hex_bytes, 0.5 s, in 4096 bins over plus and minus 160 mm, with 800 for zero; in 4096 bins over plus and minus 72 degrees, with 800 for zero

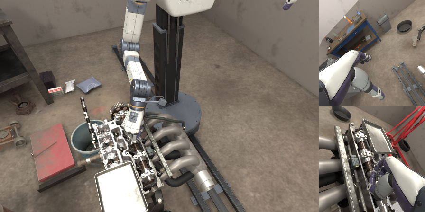R -101 739 492, 0 100 0, -34 0 -94, 0, tips 19 40 105, 20 50 105, 7 45 63, -10 43 56, -22 42 51. L 366 216 508, 0 100 0, -44 0 90, 96, tips 15 12 123, 21 -106 124, 4 -106 125, -13 -107 122, -28 -104 102. Base. Camera 1474, -1 74 68, 100 1 0

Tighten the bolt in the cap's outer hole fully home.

80C81680480B805561F557E66EF8837D28FD8738007F78598027D787480B7D98598008008008008008000008008008008008008008008008008008008008008008008017FE7FF
